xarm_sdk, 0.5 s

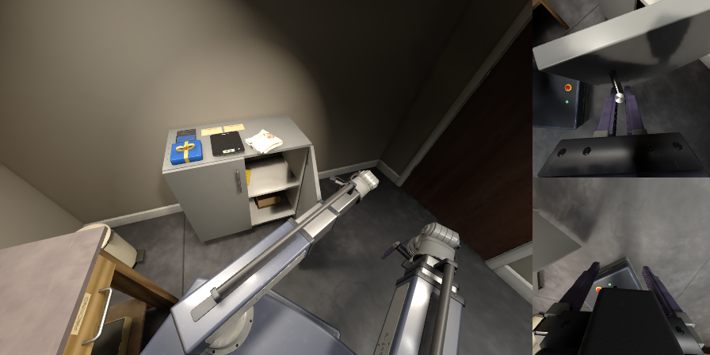R 466 -276 674, 0 0 -100, -53 -85 0, 80. L 591 35 700, -6 45 -89, 99 14 0, 11. Camera 33 38 1377, 63 33 -70, 47 -88 0
right.set_servo_cartesian([466.4, -276.5, 673.9, 179.8, 0.2, -32.1])
right.set_gripper_position(850)
left.set_servo_cartesian([591.2, 34.9, 699.8, 180.0, -27.0, 97.9])
left.set_gripper_position(122)

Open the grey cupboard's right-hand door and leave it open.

right.set_servo_cartesian([466.1, -276.0, 674.0, 179.8, 0.2, -32.1])
left.set_servo_cartesian([667.3, -61.4, 700.0, 179.9, -26.6, 102.5])
left.set_gripper_position(74)
